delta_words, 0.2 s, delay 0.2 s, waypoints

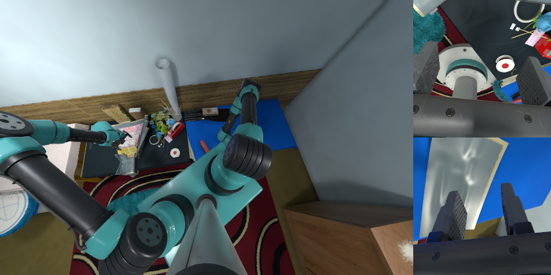R 266 1084 400, 50 77 40, 56 -64 52, 44. L -552 866 305, 0 100 1, 53 -1 85, 94. Camera 1165, 0 93 36, 100 0 0

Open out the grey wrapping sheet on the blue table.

R right 10 down 2 away 5 tipnear 2 ccw 17 tipleft 2 L cw 1
